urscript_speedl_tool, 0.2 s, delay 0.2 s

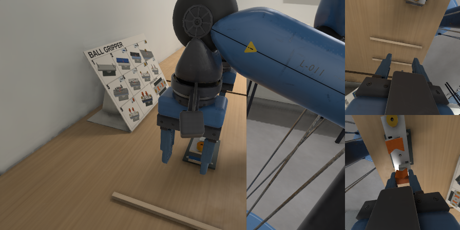R 138 283 515, 0 100 0, -95 0 32, 33. L 39 244 251, 0 100 0, 95 0 -32, 58. Base. Camera 426, 3 52 85, 100 -6 0

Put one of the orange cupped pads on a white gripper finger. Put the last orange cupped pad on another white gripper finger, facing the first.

speedl(in_tool([-0.001, -0.005, 0.012, 0.00, 0.00, 0.00]), a=5) # right
rq_move(255) # right
speedl(in_tool([0.000, 0.000, 0.000, 0.00, 0.00, 0.00]), a=5) # left
rq_move(98) # left
set_base([0.000, 0.000, 0.00])
